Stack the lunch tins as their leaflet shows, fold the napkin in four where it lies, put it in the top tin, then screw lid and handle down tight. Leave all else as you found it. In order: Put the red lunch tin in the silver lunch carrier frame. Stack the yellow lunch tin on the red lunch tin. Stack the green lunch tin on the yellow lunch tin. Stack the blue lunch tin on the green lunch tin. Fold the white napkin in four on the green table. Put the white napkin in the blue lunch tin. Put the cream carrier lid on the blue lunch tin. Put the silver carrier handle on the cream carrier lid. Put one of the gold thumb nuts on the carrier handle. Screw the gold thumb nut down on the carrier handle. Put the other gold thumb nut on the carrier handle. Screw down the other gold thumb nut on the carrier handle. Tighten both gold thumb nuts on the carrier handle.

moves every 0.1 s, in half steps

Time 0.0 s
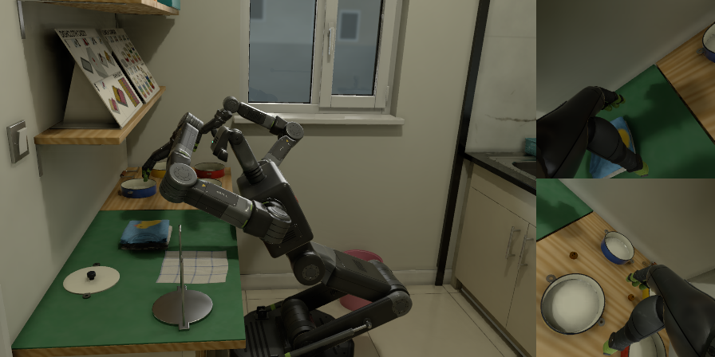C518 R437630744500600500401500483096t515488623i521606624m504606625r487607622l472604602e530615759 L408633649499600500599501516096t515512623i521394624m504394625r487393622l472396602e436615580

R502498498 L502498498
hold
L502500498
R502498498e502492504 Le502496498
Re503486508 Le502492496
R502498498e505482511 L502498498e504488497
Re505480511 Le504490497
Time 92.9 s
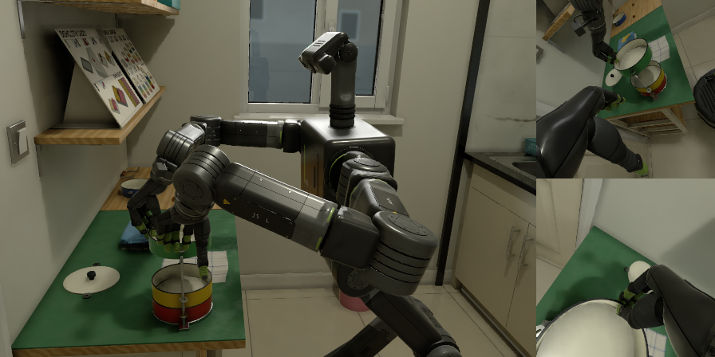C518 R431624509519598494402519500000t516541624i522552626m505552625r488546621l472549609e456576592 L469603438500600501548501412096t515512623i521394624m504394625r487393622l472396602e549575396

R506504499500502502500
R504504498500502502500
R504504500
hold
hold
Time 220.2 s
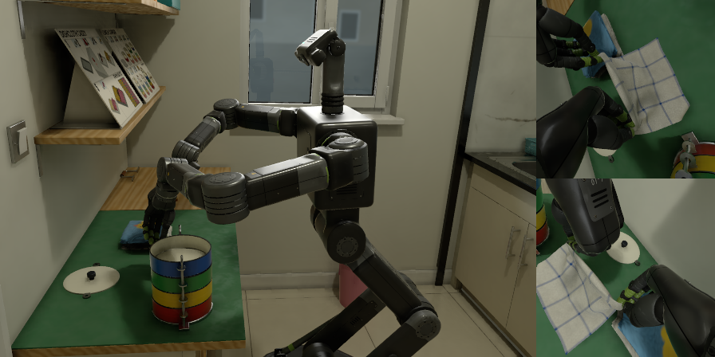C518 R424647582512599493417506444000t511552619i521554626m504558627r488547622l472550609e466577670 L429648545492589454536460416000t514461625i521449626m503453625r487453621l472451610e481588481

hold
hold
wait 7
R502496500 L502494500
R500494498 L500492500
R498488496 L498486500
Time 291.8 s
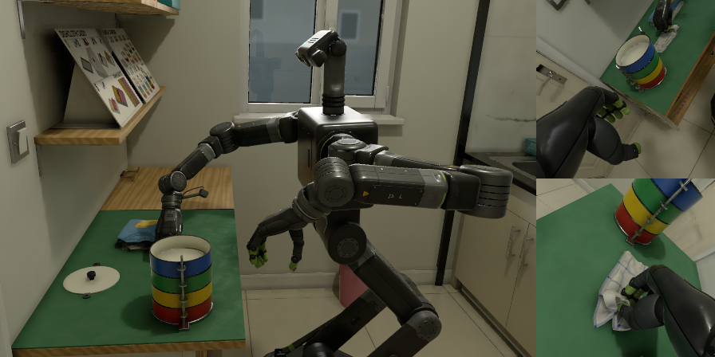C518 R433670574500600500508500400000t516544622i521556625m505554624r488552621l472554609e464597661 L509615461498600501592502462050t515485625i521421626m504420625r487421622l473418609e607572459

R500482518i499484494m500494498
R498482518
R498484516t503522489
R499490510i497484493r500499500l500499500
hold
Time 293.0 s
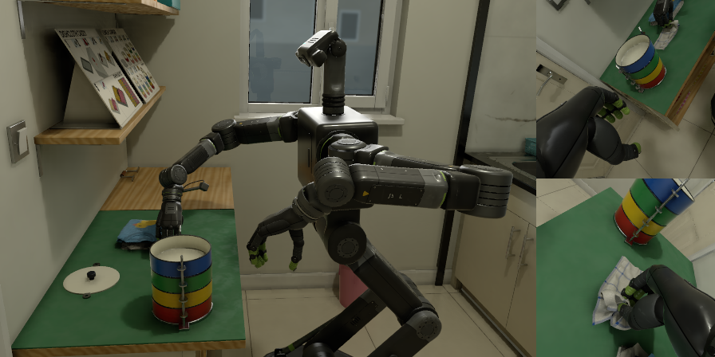C518 R433667577500600500508500400000t516545622i521557625m504553624r488550621l472552609e465595664 L509615461498600501592502462050t515485625i521421626m504420625r487421622l473418609e607572459

R498488502
R498482504
R500478502
R502476502
R502474500
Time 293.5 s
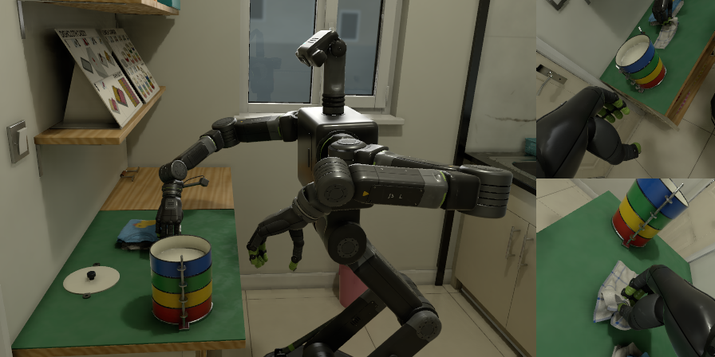C518 R433662578500600500508500400000t516545622i521557625m504553624r488550621l472552609e465593665 L509615461498600501592502462050t515485625i521421626m504420625r487421622l473418609e607572459

R500474502
R498472502e498480502
R498474502
R498472500
R500474500
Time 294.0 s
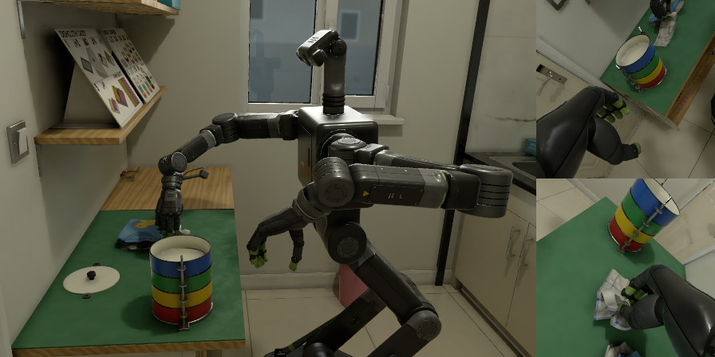C518 R433655577500600500508500400000t516545622i521557625m504553624r488550621l472552609e465589666 L509615461498600501592502462050t515485625i521421626m504420625r487421622l473418609e607572459

R500472500
R502472500
R502472500
R500472498
R500472500
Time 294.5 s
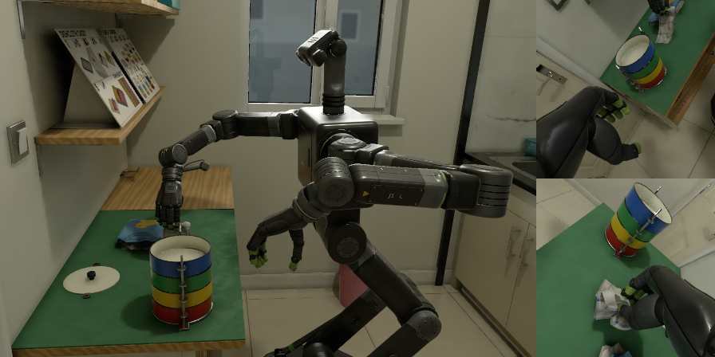C518 R433648577500600500508500400000t516545622i521557625m504553624r488550621l472552609e465586667 L509615461498600501592502462050t515485625i521421626m504420625r487421622l473418609e607572459

R502472500
R502474500
R500472498e498482500
R500472500
R500472502
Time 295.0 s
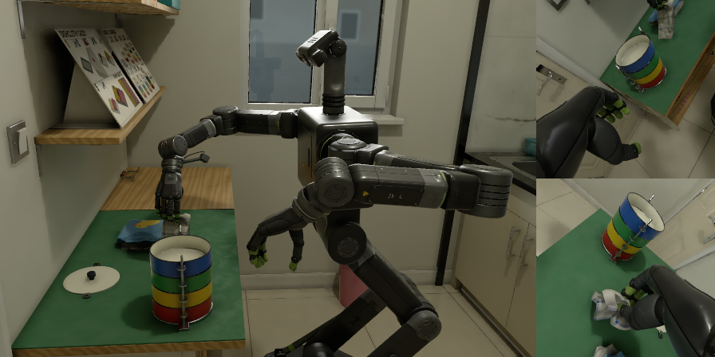C518 R433641576500600500508500400000t516545622i521557625m504553624r488550621l472552609e465582667 L509615461498600501592502462050t515485625i521421626m504420625r487421622l473418609e607572459

R498476502
R498476500
R500482500
R500488502
R500494504
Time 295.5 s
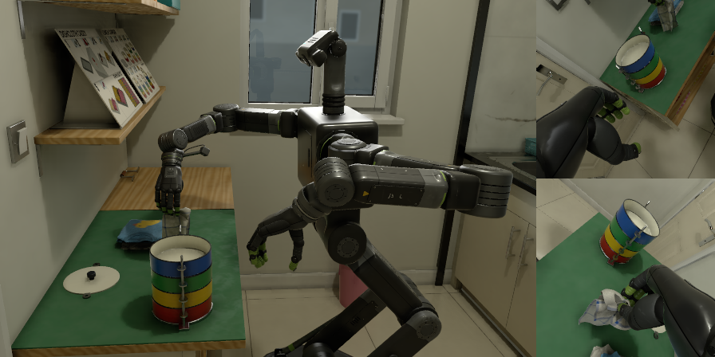C518 R434637576500600500508500400000t516545622i521557625m504553624r488550621l472552609e465580667 L509615461498600501592502462050t515485625i521421626m504420625r487421622l473418609e607572459

hold
hold
hold
hold
hold
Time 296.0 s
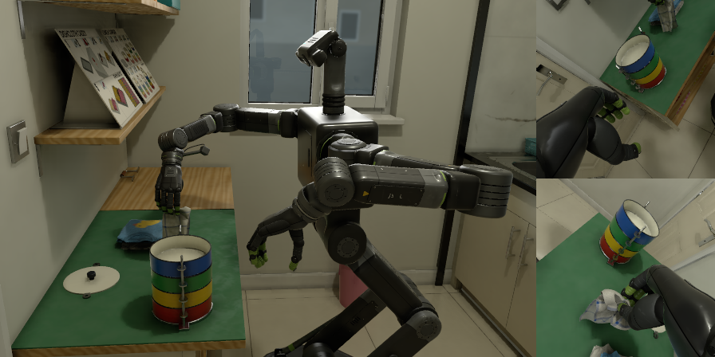C518 R434636576500600500508500400000t516545622i521557625m504553624r488550621l472552609e465580668 L509615461498600501592502462050t515485625i521421626m504420625r487421622l473418609e607572459

hold
hold
hold
hold
hold
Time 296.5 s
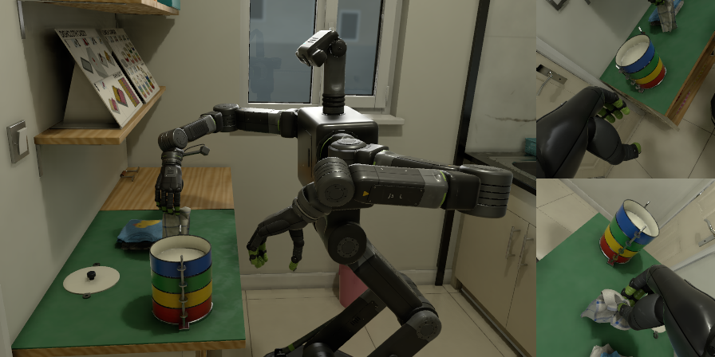C518 R434636576500600500508500400000t516545622i521557625m504553624r488550621l472552609e465580668 L509615461498600501592502462050t515485625i521421626m504420625r487421622l473418609e607572459

hold
hold
hold
hold
hold
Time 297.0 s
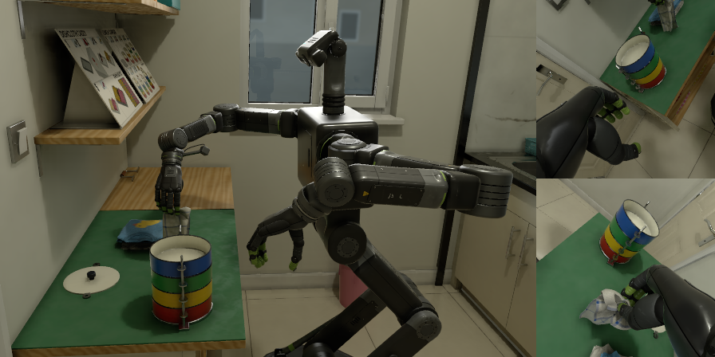C518 R434636576500600500508500400000t516545622i521557625m504553624r488550621l472552609e465580668 L509615461498600501592502462050t515485625i521421626m504420625r487421622l473418609e607572459

hold
hold
hold
hold
hold
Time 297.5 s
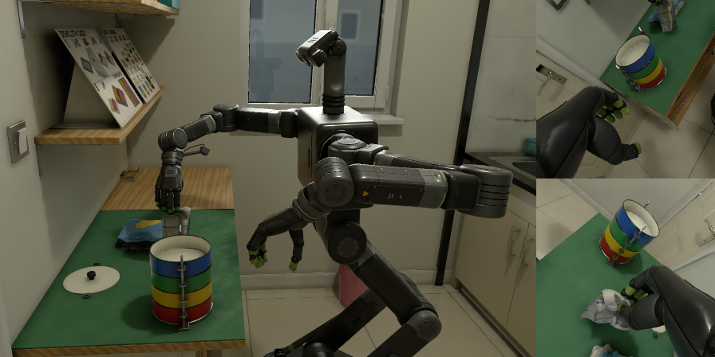C518 R434636576500600500508500400000t516545622i521557625m504553624r488550621l472552609e465580668 L509615461498600501592502462050t515485625i521421626m504420625r487421622l473418609e607572459

hold
hold
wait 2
R500500504
R501500506
R505500511
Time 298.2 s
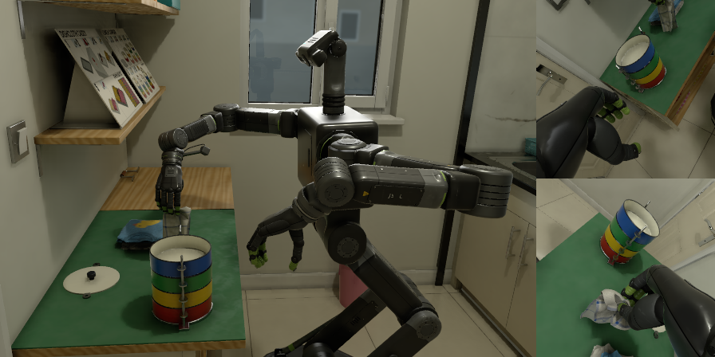C518 R434636577500600500508500400000t516545622i521557625m504553624r488550621l472552609e465580668 L509615461498600501592502462050t515485625i521421626m504420625r487421622l473418609e607572459

R508500515
R510500519
R510500519
R508500521
R508500521
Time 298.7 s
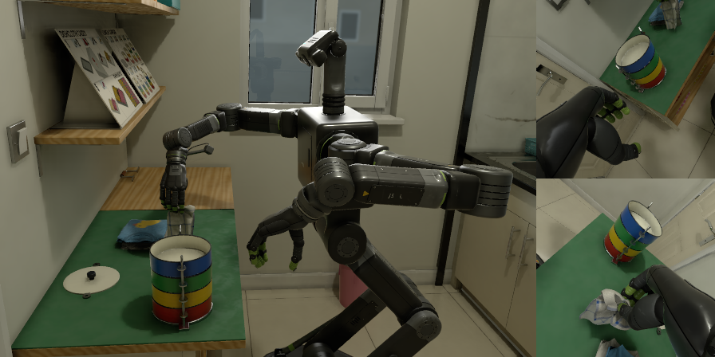C518 R436636581500600500508500400000t516545622i521557625m504553624r488550621l472552609e467580672 L509615461498600501592502462050t515485625i521421626m504420625r487421622l473418609e607572459

R510502521
R510506519
R510508519e510498515
R510508519
R509510511
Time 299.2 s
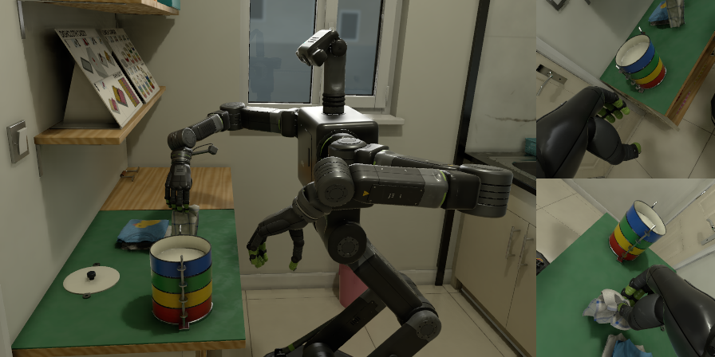C518 R439638586500600500508500400000t516545622i521557625m504553624r488550621l472552609e470580677 L509615461498600501592502462050t515485625i521421626m504420625r487421622l473418609e607572459

R508516503
R505518495
R503516488
R502512484
R500510482
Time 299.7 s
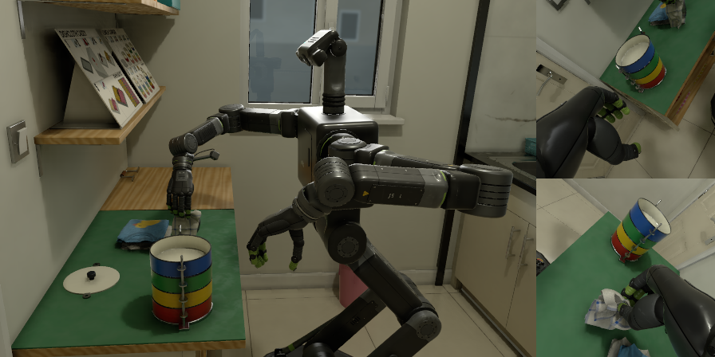C518 R441642584500600500508500400000t516545622i521557625m504553624r488550621l472552609e470582675 L509615461498600501592502462050t515485625i521421626m504420625r487421622l473418609e607572459

R500508482
R502506482
R502506482
R502508482
R502508482498500500500e492498485
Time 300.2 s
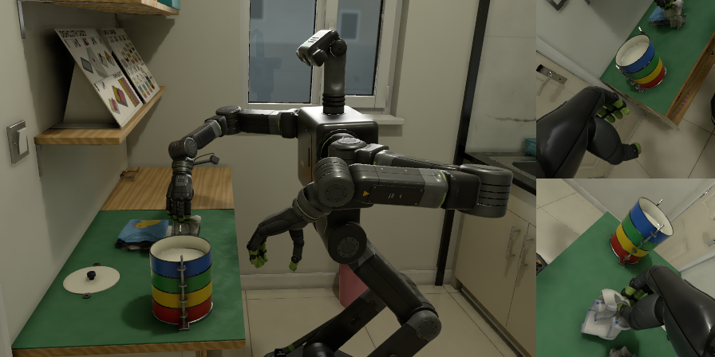C518 R441644578500600500508500400000t516545622i521557625m504553624r488550621l472552609e467583672 L509615461498600501592502462050t515485625i521421626m504420625r487421622l473418609e607572459

R504506482
R502504482
R504506482
R502504482
R500504482
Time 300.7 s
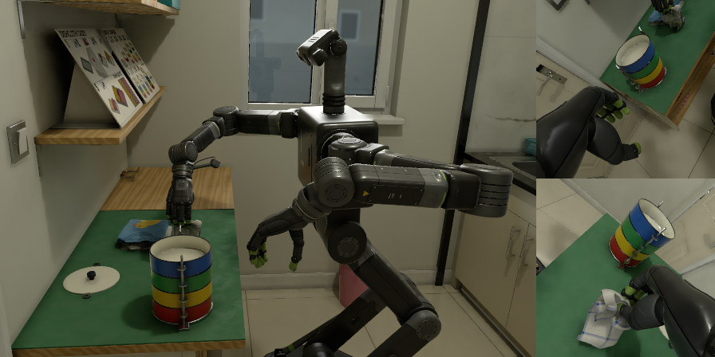C518 R442646573500600499508500400000t516545622i521557625m504553624r488550621l472552609e465583668 L509615461498600501592502462050t515485625i521421626m504420625r487421622l473418609e607572459

R500504482
R502504480
R502504480
R502504480
R502504480
